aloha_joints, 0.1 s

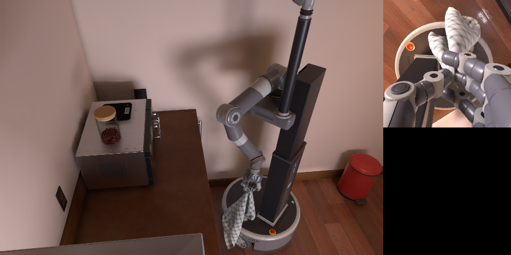R joints -78 96 14 115 36 -40 65, 5 230 663, 0 1 -100, 100 0 0, 0, tips 0 -3 173, 30 1 174, 0 18 179, -30 1 173. Torso joints 978. Camera -479 1373 2166, 50 -58 -64, -77 -64 -1
[-1.358, 1.677, 0.250, 2.014, 0.623, -0.704, 1.136, 0.00, 0.000, -0.003, 0.173, 0.030, 0.001, 0.174, 0.000, 0.018, 0.179, -0.030, 0.001, 0.173, 0.978]

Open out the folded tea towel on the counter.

[-1.355, 1.678, 0.249, 2.015, 0.621, -0.705, 1.136, 0.00, 0.000, 0.009, 0.165, 0.030, 0.001, 0.174, 0.000, 0.002, 0.174, -0.030, 0.001, 0.173, 0.987]
